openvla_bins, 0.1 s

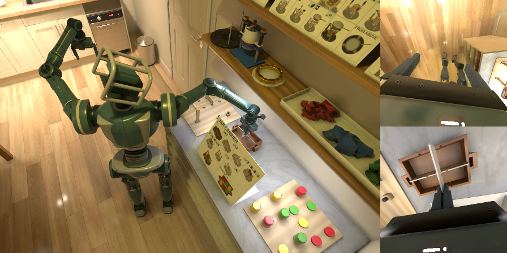R 356 40 1451, -1 61 79, 49 69 -52, 2. L -641 -436 1418, -1 62 79, 99 -9 9, 110. Base. Camera 1274, 1 -62 -79

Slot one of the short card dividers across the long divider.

130 131 129 127 126 126 1 128 128 128 128 128 128 255 128 128 128
